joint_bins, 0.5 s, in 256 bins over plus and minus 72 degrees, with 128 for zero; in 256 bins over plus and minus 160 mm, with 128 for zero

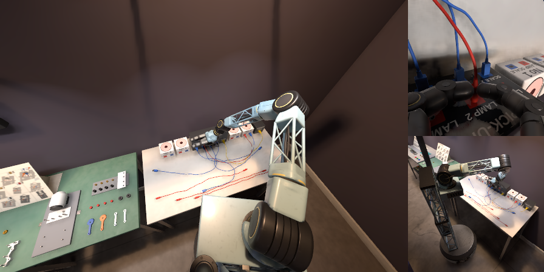R joints 18 78 41 94 -20 24 -99, 679 278 987, -12 53 -84, -36 76 54, 3, tips 0 -15 158, 30 126 156, 0 11 160, -30 126 156. Torso joints 850. Base. Head 6 53. Camera 14 210 1993, 60 6 -80, 10 -100 0

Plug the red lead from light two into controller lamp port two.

128 128 128 129 128 126 128 16 128 120 130 128 128 128 128 139 132 128 128 128 128 128 128 128 128 128
